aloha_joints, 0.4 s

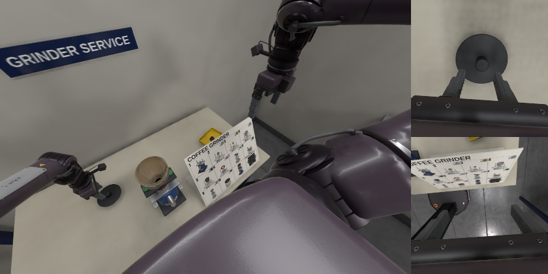R joints 29 140 -16 126 -77 47 111, 283 -427 464, 0 0 -100, 0 -100 0, 110. L joints 83 17 -127 49 -55 19 -139, 600 218 67, -1 0 -100, -100 0 1, 50. Torso joints 805. Base. Camera 115 -49 751, 50 -39 -77, -62 -79 0
[1.447, 0.291, -2.211, 0.852, -0.962, 0.324, -2.433, 0.45, 0.499, 2.448, -0.278, 2.201, -1.348, 0.812, 1.944, 1.00, 0.805, 0.000, 0.000, 0.000]

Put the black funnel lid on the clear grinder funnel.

[1.426, 0.277, -2.208, 0.849, -0.950, 0.309, -2.417, 0.45, 0.498, 2.447, -0.278, 2.200, -1.348, 0.812, 1.945, 1.00, 0.805, 0.000, 0.000, 0.000]
